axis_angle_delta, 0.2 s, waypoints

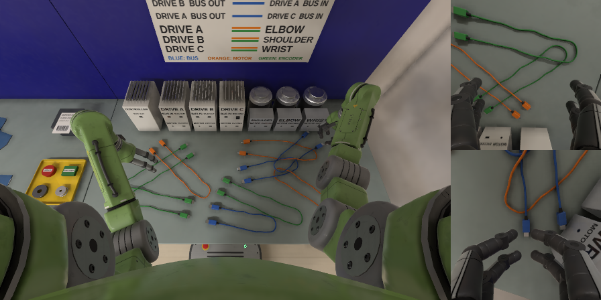R 546 -441 925, 1 -2 -100, 88 47 0, 18, tips 18 -19 146, 18 15 145, -18 15 145, -18 -15 145. L 383 332 994, 2 0 -100, 0 100 0, 126, tips 18 74 147, 18 -74 147, -18 -74 147, -18 74 147. Base. Head 0 62. Camera 98 -1 1649, 47 0 -88, 0 -100 0

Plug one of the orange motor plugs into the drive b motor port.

right position: 0.0 0.0 0.1; rotation: -0.79 -0.31 0.53 0.4; gripper: 2.8; thumb: 0.0 -0.3 0.1; index: 0.0 0.7 0.2; middle: 0.0 0.7 0.2; ring: 0.0 -0.7 0.2
left position: 0.0 0.0 0.0; rotation: -0.09 -0.21 0.97 0.4
base: 0.0 0.0 0.0
head: 0.4 -0.7
